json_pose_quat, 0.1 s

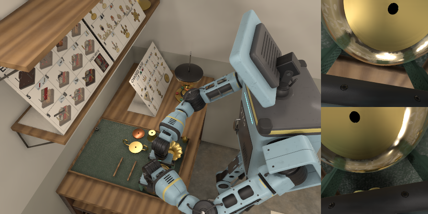R 452 10 20, -1 -5 -100, 96 -27 0, 110. L 491 153 20, 1 4 -100, -97 26 0, 110. Base. Camera 418 722 1274, 3 -67 -74, -100 -4 -1
{"right": {"position": [0.452, 0.010, 0.020], "rotation": [0.016, 0.798, 0.603, -0.021], "gripper": 0.110}, "left": {"position": [0.491, 0.153, 0.020], "rotation": [0.016, -0.608, 0.794, 0.012], "gripper": 0.110}, "base": [0.000, 0.000, 0.000]}

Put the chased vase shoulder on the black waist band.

{"right": {"position": [0.456, 0.024, 0.018], "rotation": [0.004, 0.798, 0.602, -0.005]}, "left": {"position": [0.487, 0.139, 0.018], "rotation": [0.001, -0.604, 0.797, 0.003], "gripper": 0.109}}
